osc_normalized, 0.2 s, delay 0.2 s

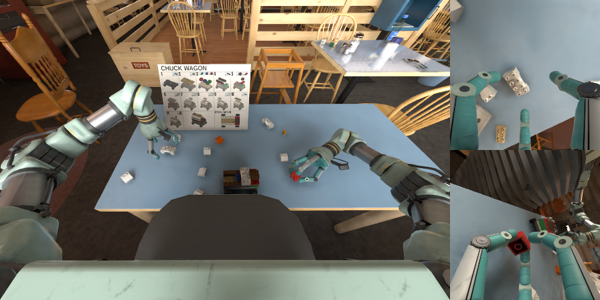R 384 -280 768, -51 82 -26, 67 56 48, 27, tips 0 -24 147, 13 7 144, -22 13 147. L 509 265 784, 0 0 -100, -99 16 0, 92, tips 0 54 146, 46 -27 147, -47 -27 147. Base. Head 0 52. Camera 101 -1 1277, 62 0 -79, 0 -100 0

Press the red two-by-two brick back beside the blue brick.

[0.000, 0.000, -0.026, 0.000, 0.000, 0.000, 0.84, 0.000, 0.000, 0.000, 0.000, 0.000, 0.000, 0.000, 0.000, 0.000, 0.000, 0.000, 0.000, 0.000, 0.000, 0.000, -0.30, 0.000, 0.000, 0.000, 0.000, 0.000, 0.000, 0.000, 0.000, 0.000, 0.000, 0.000, 0.000, 0.000, 0.000]
